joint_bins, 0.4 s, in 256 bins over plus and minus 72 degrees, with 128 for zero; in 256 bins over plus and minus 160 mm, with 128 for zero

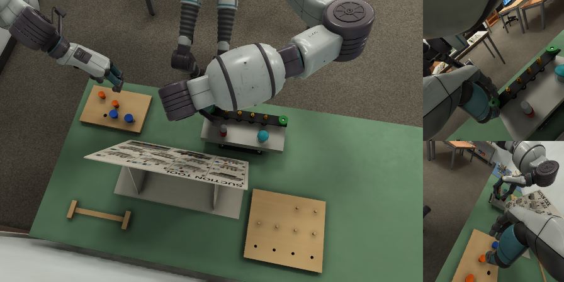R joints 140 66 -94 119 117 -62 -31, 610 -183 956, 0 0 -100, 17 99 0, 40, tips 22 28 153, 34 89 154, 9 88 155. L joints -40 142 78 100 129 -110 -129, 627 155 923, 0 -1 -100, 97 -24 0, 19, tips 21 -37 153, 34 -77 154, 9 -77 154. Torso joints 280. Base. Camera 1054 271 1772, -35 -10 -93, -19 98 -3

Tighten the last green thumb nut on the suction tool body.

128 128 128 128 128 128 128 86 128 128 128 128 128 128 128 128 128 128 128 128 128 128 128 128 47 130 139 131 129 121 130 127 125 129 128 128 128 128
